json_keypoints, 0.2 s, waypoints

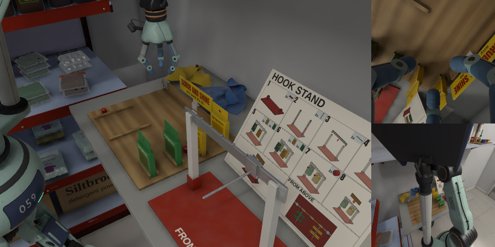R 317 398 232, 0 -1 -100, 69 72 -1, 46, tips 0 -31 146, 27 16 146, -27 16 146. Base. Camera 641 -471 672, -23 78 -58, 97 25 -4
{"arm": {"points": [317.1, 399.1, 351.5, 294.4, 374.0, 231.8, 340.0, 421.9, 231.3], "thumb": [0.0, -31.1, 146.5], "index": [26.8, 15.6, 146.3], "middle": [-26.8, 15.8, 146.4]}, "base": [0.0, 0.0, 0.000]}

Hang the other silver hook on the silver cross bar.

{"arm": {"points": [286.0, 535.9, 305.9, 258.4, 509.2, 187.6, 304.5, 556.3, 184.5], "thumb": [0.0, -31.6, 146.8], "index": [26.9, 15.6, 146.3], "middle": [-26.9, 15.8, 146.3]}, "base": [-0.8, 0.2, 0.000]}
